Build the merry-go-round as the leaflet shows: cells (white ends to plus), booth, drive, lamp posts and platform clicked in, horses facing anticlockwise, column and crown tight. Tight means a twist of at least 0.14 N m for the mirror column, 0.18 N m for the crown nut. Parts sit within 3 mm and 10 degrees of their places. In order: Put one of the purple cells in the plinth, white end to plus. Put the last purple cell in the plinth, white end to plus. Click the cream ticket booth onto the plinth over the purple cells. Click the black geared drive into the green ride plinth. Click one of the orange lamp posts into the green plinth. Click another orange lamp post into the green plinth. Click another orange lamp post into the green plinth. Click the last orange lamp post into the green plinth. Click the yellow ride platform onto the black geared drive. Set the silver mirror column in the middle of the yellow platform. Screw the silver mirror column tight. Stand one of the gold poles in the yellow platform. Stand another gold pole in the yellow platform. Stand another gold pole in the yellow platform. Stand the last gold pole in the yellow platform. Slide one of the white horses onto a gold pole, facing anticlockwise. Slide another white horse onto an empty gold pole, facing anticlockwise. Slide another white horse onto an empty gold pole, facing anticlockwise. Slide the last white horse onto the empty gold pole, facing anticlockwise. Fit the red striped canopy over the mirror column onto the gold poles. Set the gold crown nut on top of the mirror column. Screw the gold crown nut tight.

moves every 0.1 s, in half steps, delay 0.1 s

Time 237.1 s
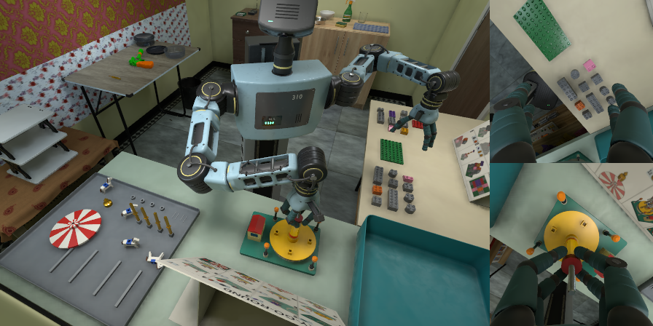C544 R540663357500600502406500465013t519485631i519514630m481515631r481485631e468632372 L659654442499600499554500416112t519566631i519434631m481434631r481566631e628606513

R498498500500364500500t500498500i500505500m500504500r500497500
R496496500500352498500i500501500m500500501
R496498500500350498500i500498500m500498500r500501500
R498496500500348498500
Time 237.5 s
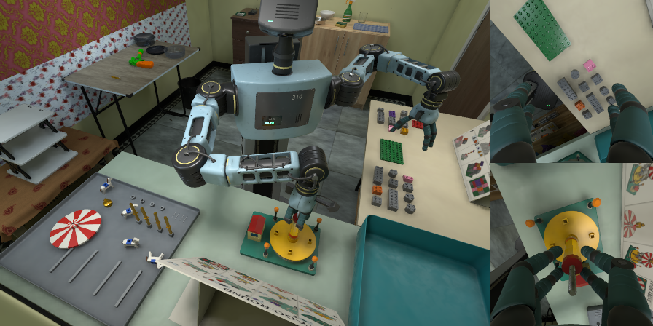C544 R540663357499600501454500411025t519480631i519521631m481520631r481480631e466622370 L659654442499600499554500416112t519566631i519434631m481434631r481566631e628606513

R498496500500348500500e500484498
R498498500500348500500
R498498502500348500500
R498498502500348500500
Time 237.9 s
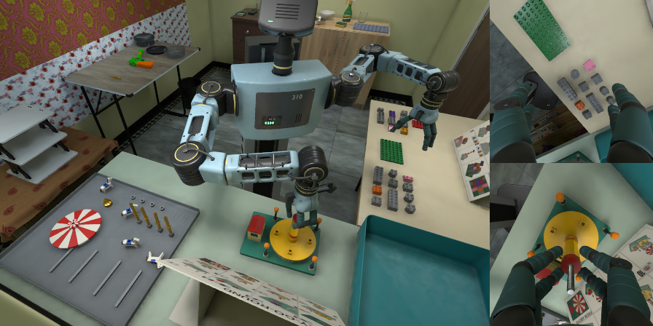C544 R540663357499600500536500407023t519481631i519519631m481519631r481481631e465620369 L659654442499600499554500416112t519566631i519434631m481434631r481566631e628606513

R498498502500348500500
R498498502500348500500
R496498502500348500500e498492500
R496498502500348500500
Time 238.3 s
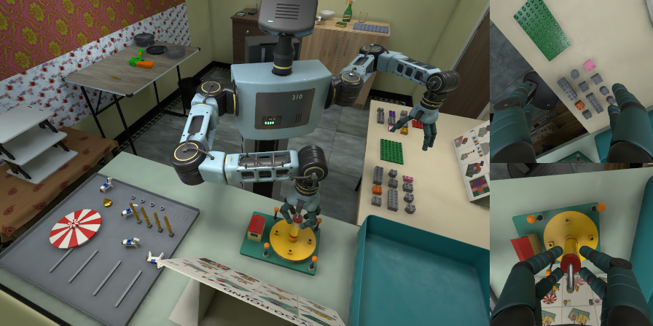C544 R540663357499600499594500465023t519481631i519519631m481519631r481481631e465620369 L659654442499600499554500416112t519566631i519434631m481434631r481566631e628606513

R496498502500348500500
R498498500500348500500
R498498500500348500500
R500500502500348500500e504488498
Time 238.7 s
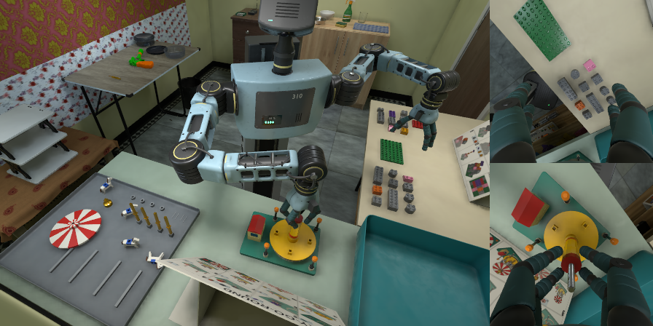C544 R540663357501600499588500547023t519481631i519519631m481519631r481481631e465618369 L659654442499600499554500416112t519566631i519434631m481434631r481566631e628605513

R498500502500348500500
R498500502498350500500
R498500500500350500500
R498502502500348500500
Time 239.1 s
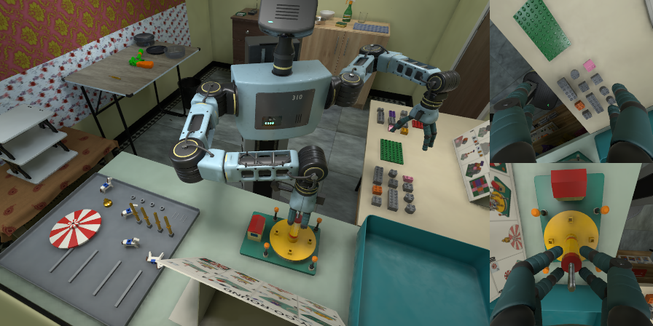C544 R540663357501600500523500597023t519481631i519519631m481519631r481481631e465617369 L659654442499600499554500416112t519566631i519434631m481434631r481566631e628606513

R498502502500348500500
R498500502498348500500e498494500
R498500502498348500500
R496498502500356500500
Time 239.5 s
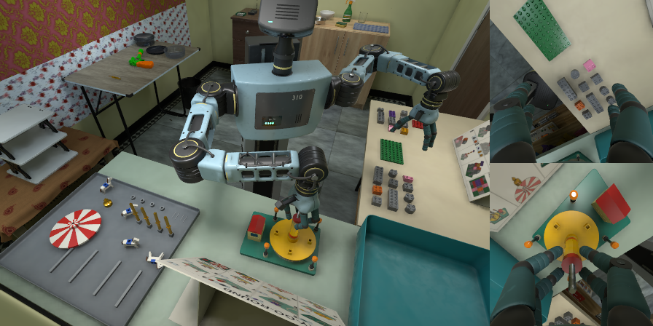C544 R540663357501600500442500582023t519481631i519519631m481519631r481481631e465617369 L659654442499600499554500416112t519566631i519434631m481434631r481566631e628606513

R496500504500394500500
hold
hold
hold
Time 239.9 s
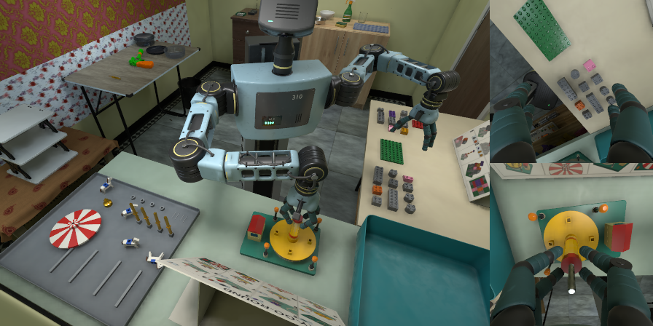C544 R540663357500600501408500539023t519481631i519519631m481519631r481481631e465617369 L659654442499600499554500416112t519566631i519434631m481434631r481566631e628606513

R498498500
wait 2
R498498502500504500500t500505500i500495500m500495500r500505500
R498500502500508500500
R498500502500514500500t500505500i500495500m500495500
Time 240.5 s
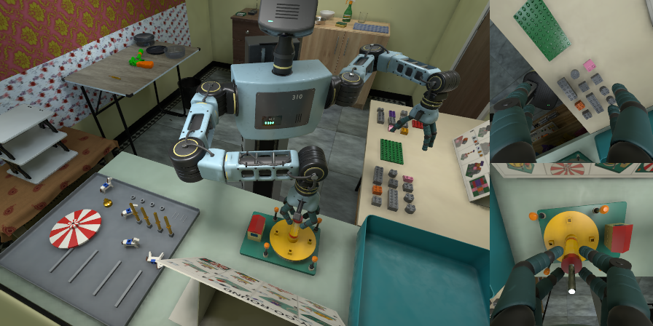C544 R540663357500600501408500539019t519483631i519517631m481517631r481483631e465617369 L659654442499600499554500416112t519566631i519434631m481434631r481566631e628606513

R498498502500524500500t500505500i500495500m500495500r500505500
R498498502500544500500t500505500i500495500m500495500r500505500
R496498502500570500500t500505500i500495500m500495500e498496500
R496500502500600500500t500500499i500499500m500495500r500505500
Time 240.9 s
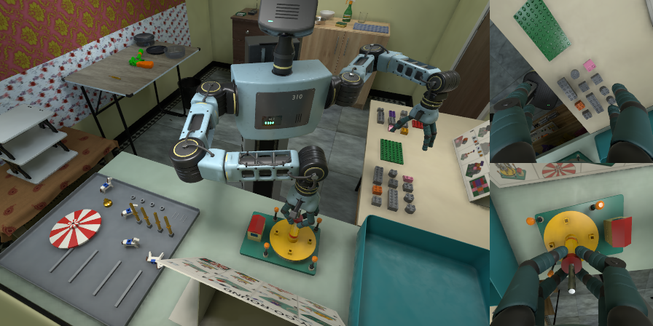C544 R540663357500600501415500553008t519488631i519512631m481512631r481488631e465617369 L659654442499600499554500416112t519566631i519434631m481434631r481566631e628606513

R498500502500624500500t500499500m500497500r500505500
R498500502500638500500m500499500r500505500
R498500500498644500500m500500499r500506500e500502500
R496500500498646500500t500505498i500492497m500492496r500506497
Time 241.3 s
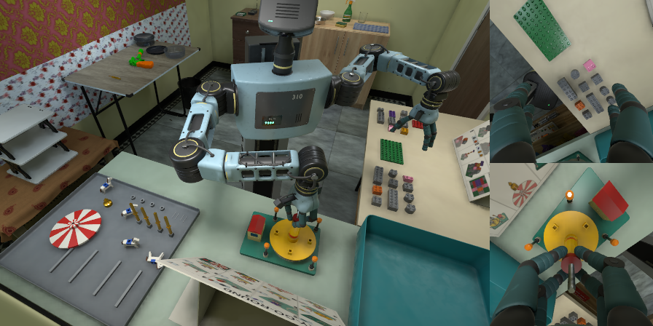C544 R540663357501600500466500594009t519487631i519512632m481511632r481491632e465617369 L659654442499600499554500416112t519566631i519434631m481434631r481566631e628606513

R496500502500648500500t500509496i500486494m500484493r500511494
R498498502500648500500t500512494i500481491m500480490r500517490
R498498502500648500500m500482491e502502500
R498498502500648500500
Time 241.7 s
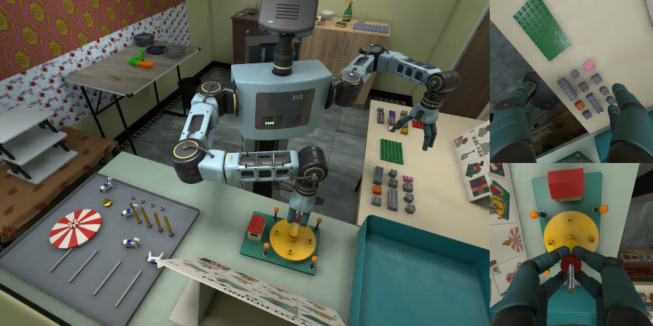C544 R540663357500600499555501584002t519491629i519509630m481507630r481493631e465618369 L659654442499600499554500416112t519566631i519434631m481434631r481566631e628606513

R496498502500648500500m500484492
R498498502500648498500
R498498502500648500500t499509497
R498496502500648500500e502500500
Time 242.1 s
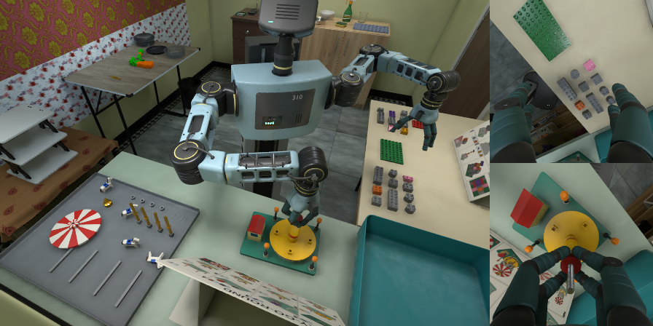C544 R540663357500600499599500517001t519491629i519508630m481506630r481493631e465619369 L659654442499600499554500416112t519566631i519434631m481434631r481566631e628606513

R498496502500648500500
R498496502500648500500
R498496502498648500500
R498498502498648500500
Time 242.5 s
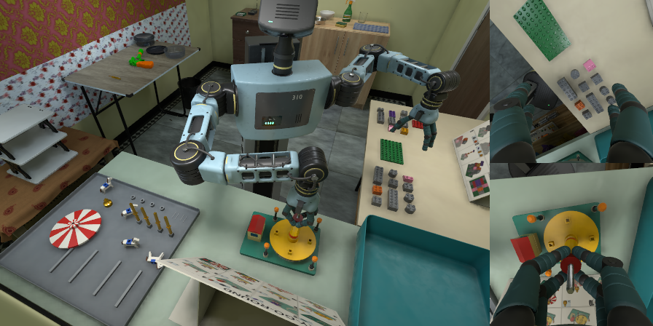C544 R539663357499600499585501447001t519491630i519508630m481506630r481493631e465619369 L659654442499600499554500416112t519566631i519434631m481434631r481566631e628606513

R498498502498648500500
R500498504498648498500e502504500
R500498504500648498500
R500496504500648498500
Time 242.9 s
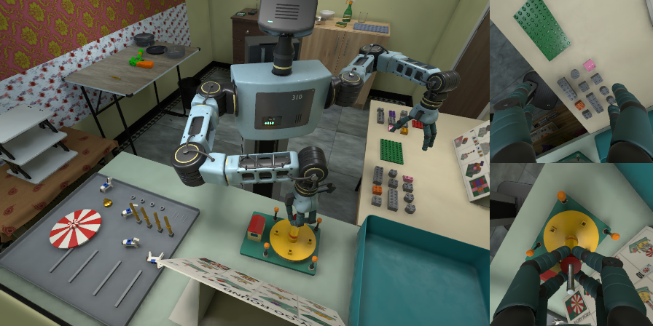C544 R539663357498600500519500402001t519492630i519508630m481506630r481493631e465621370 L659654442499600499554500416112t519566631i519434631m481434631r481566631e628606513

R500496504500648500500
R500496504500648500500
R500496502500648500500e502508502
R500496502498648500500
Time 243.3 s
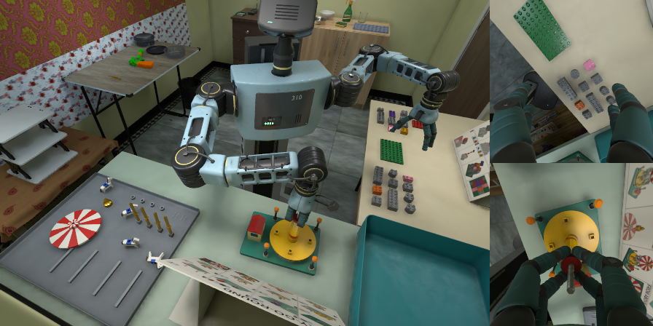C544 R540663357499600501441500419001t519492630i519509630m481506630r481493630e466622370 L659654442499600499554500416112t519566631i519434631m481434631r481566631e628606513

R500496502498640500500
R500496502498602500500
R500496502500558500500
hold
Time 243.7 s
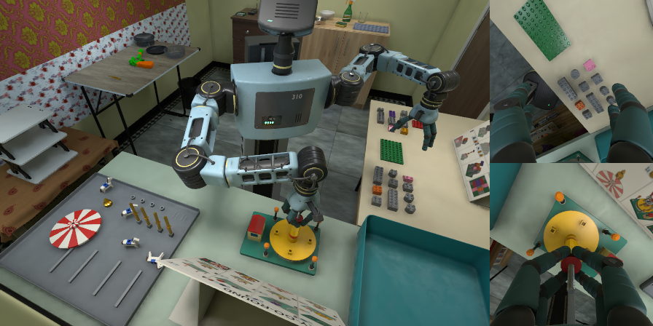C544 R540663357500600501403500477001t519492630i519509630m481506630r481493630e466624370 L659654442499600499554500416112t519566631i519434631m481434631r481566631e628606513

hold
hold
hold
R500496502500496498500t499507497i500485493m500486493r500514493
R500496500500490498500t499500499i500495497m500496497r500504497
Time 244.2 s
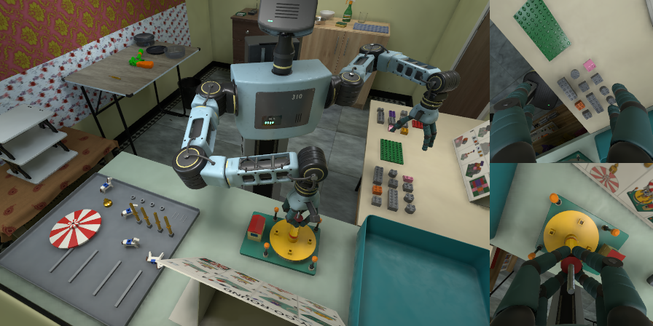C544 R540663357500600501401500483001t519492630i519509630m481506630r481493630e466624370 L659654442499600499554500416112t519566631i519434631m481434631r481566631e628606513

R500496502500472500500t499492501i500506500m500508500r500492500
R500496502498452500500t499490501i500510500m500512500r500488500e498490498
R500494502498416500500t499489502i500510501m500513501r500487501
R498496500500384500500t500494501i500509500m500511501
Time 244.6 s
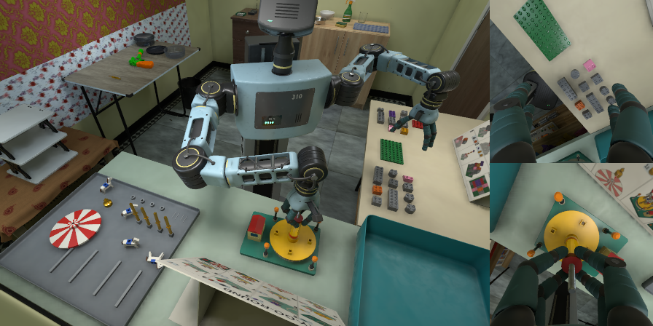C544 R540663358500600501404500471012t519486630i519514631m481512630r481488630e466624370 L659654442499600499554500416112t519566631i519434631m481434631r481566631e628606513

R496496500500360500500t500498500i500503500m500505500r500496500
R496498500502350500500m500501500r500499500e496486498
R496498500500346500500i500499500m500498500r500501500
R498498500500346500500i500499500
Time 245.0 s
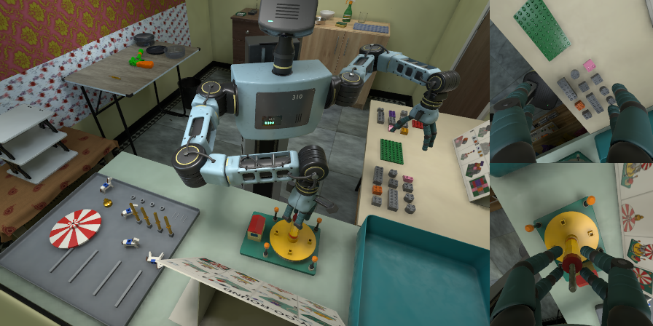C544 R540663357499600501445500417024t518480631i519521631m481521631r481480631e466622370 L659654442499600499554500416112t519566631i519434631m481434631r481566631e628606513

R498498502500346500500i500499500
R498500502500346500500
R498500502500346500500
R498500502500346500500e502486498
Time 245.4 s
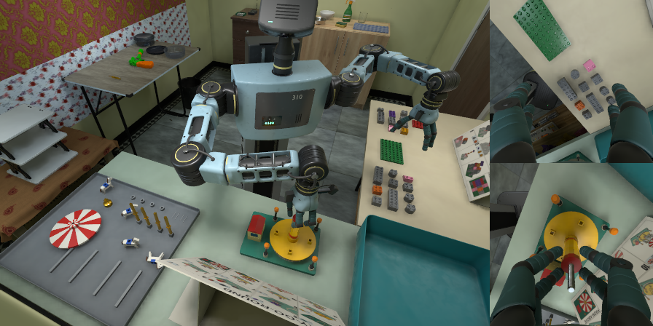C544 R540663357499600500527500404023t518481631i519520631m481519631r481481631e465621369 L659654442499600499554500416112t519566631i519434631m481434631r481566631e628606513

R498498500500346500500
R498498500500346500500
R498498502500346500500
R496498502500346500500
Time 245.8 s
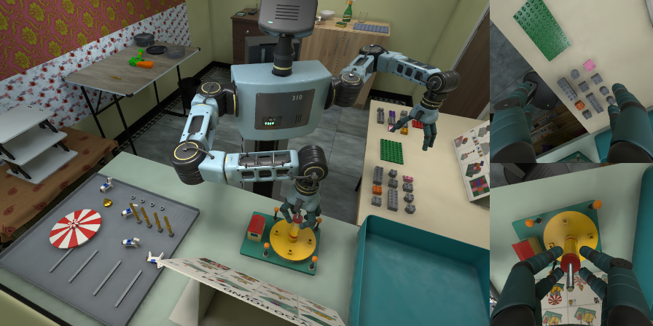C544 R540663357499600499590500457023t518481631i519519631m481519631r481481631e465619369 L659654442499600499554500416112t519566631i519434631m481434631r481566631e628606513

R498498502500348502500
R498498502500348502500e500492500
R498498502500346502500
R498498502500346500500
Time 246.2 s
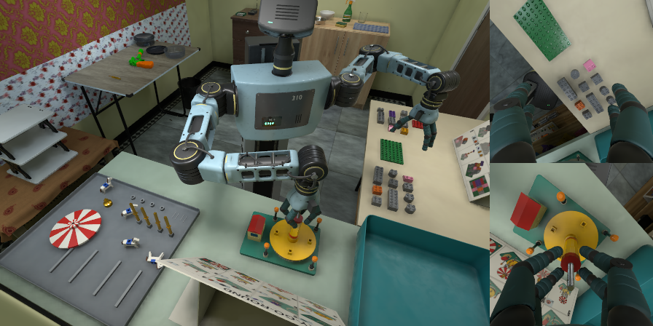C544 R540663357500600499587501550023t518481631i519519631m481519631r481481631e465618369 L659654442499600499554500416112t519566631i519434631m481434631r481566631e628606513

R498500500500346500500
R498500500500346500500e496494500
R496500500500346500500
R496500502500346500500
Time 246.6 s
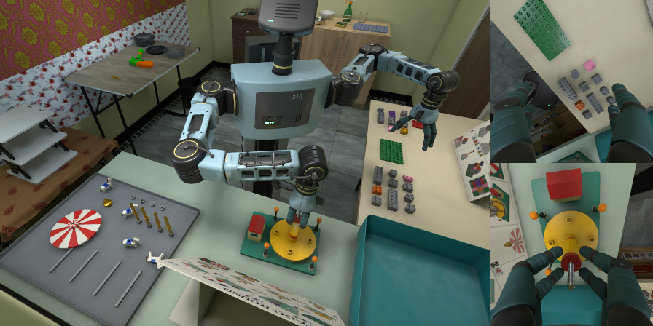C544 R540663357501600499529500596023t518481631i519519631m481519631r481481631e465618369 L659654442499600499554500416112t519566631i519434631m481434631r481566631e628606513

R498500502500346500500
R498498502500346500500e498494500
R498498502500346500500
R498498502500354500500
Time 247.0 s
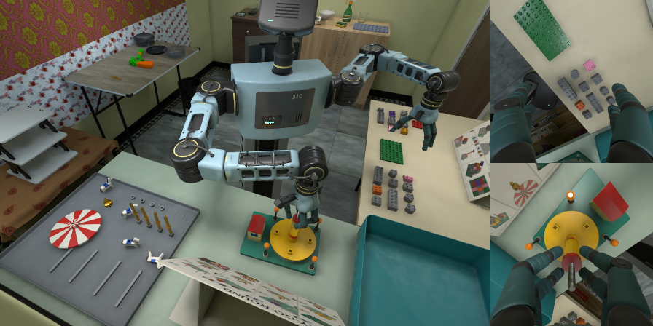C544 R540663357501600500447500585023t518481631i519519631m481519631r481481631e465617369 L659654442499600499554500416112t519566631i519434631m481434631r481566631e628606513

R498500502500394500500
hold
hold
R498498502500494498500
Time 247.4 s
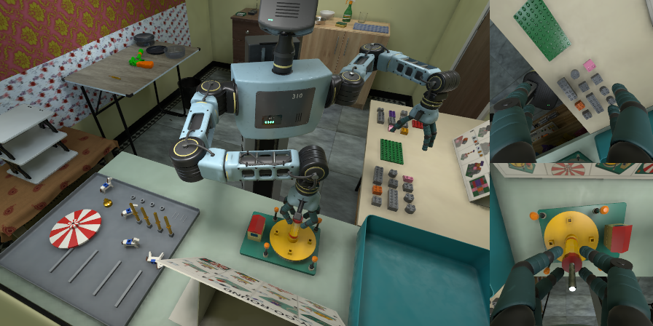C544 R540663357500600501406500533023t518481631i519519631m481519631r481481631e465616369 L659654442499600499554500416112t519566631i519434631m481434631r481566631e628605513

hold
hold
hold
R498500502500504500500t500505500i500495500m500496500r500505500
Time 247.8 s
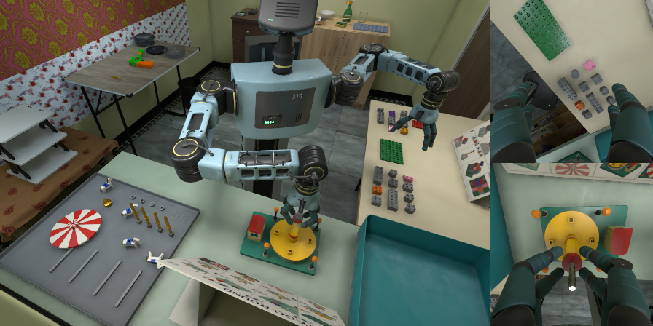C544 R540663357501600501405500532023t518481631i519519631m481519631r481481631e465616369 L659654442499600499554500416112t519566631i519434631m481434631r481566631e628605513

R498500502500508500500
R498500502500514500500m500496500r500505500
R498498502500524500500t500505500i500495500m500496500r500505500
R498498502500544500500t500505500i500495500m500496500r500505500
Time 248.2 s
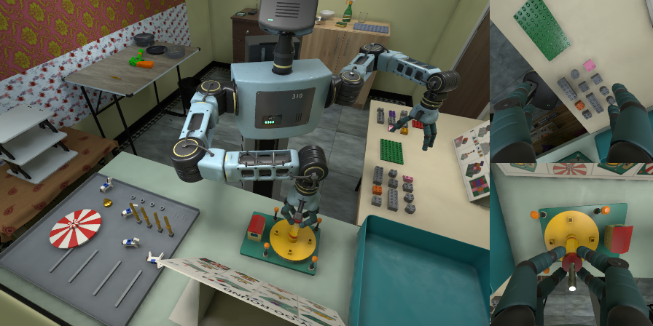C544 R540663357501600501408500538013t518486631i519514631m481515631r481486631e465617369 L659654442499600499554500416112t519566631i519434631m481434631r481566631e628605513

R498498502500570500500t500505500m500496500r500505500e500498500
R498500502500600500500t501500500i500501500m500496500r500505500
R498502502500624500500t500499500m500498500r500501500
R498502502500640500500t500505498i500493497m500494497r500506497e500502500
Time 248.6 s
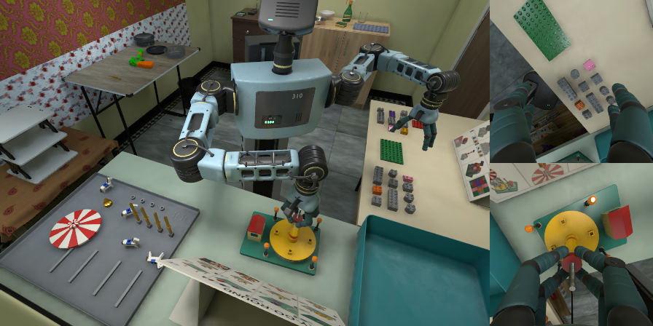C544 R540663357501600501429500570008t519488631i519513631m481512631r481490631e465617369 L659654442499600499554500416112t519566631i519434631m481434631r481566631e628605513

R498500500500648500500t500510496i500485494m500489495r500511495
R498500502500650500500t500513495i500481492m500484492r500516492
R498498502500650500500t500511495
R498498502500650500500e500502500
